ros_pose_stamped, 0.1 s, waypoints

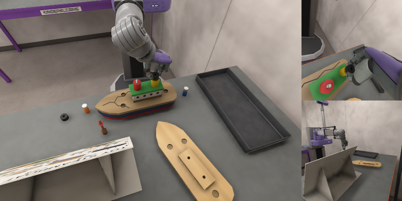R 669 15 174, 1 0 -100, -56 83 0, 20, tips 14 30 121, 24 63 122, 6 67 123, -8 29 65, -17 31 57. Base. Camera 1102 -79 574, -61 11 -79, 17 99 1
pose: {position: {x: 0.6690, y: 0.0149, z: 0.1740}, orientation: {x: -0.292, y: 0.956, z: -0.001, w: 0.003}}
gripper: {position: 0.0205}
thumb: {thumb_x: 0.0138, thumb_y: 0.0296, thumb_z: 0.1215}
index: {index_x: 0.0241, index_y: 0.0635, index_z: 0.1224}
middle: {middle_x: 0.0064, middle_y: 0.0666, middle_z: 0.1229}
ring: {ring_x: -0.0081, ring_y: 0.0288, ring_z: 0.0645}
little: {little_x: -0.0173, little_y: 0.0305, little_z: 0.0566}
base: {forward: 0.0000, left: 0.0000, turn_left: 0.000}

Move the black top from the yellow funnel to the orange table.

pose: {position: {x: 0.6701, y: 0.0154, z: 0.1765}, orientation: {x: -0.325, y: 0.946, z: 0.000, w: -0.001}}
gripper: {position: 0.0061}
thumb: {thumb_x: 0.0148, thumb_y: 0.0478, thumb_z: 0.1141}
index: {index_x: 0.0225, index_y: 0.0540, index_z: 0.1205}
middle: {middle_x: 0.0060, middle_y: 0.0555, middle_z: 0.1188}
ring: {ring_x: -0.0085, ring_y: 0.0291, ring_z: 0.0639}
little: {little_x: -0.0168, little_y: 0.0305, little_z: 0.0568}
base: {forward: 0.0005, left: -0.0003, turn_left: 0.000}
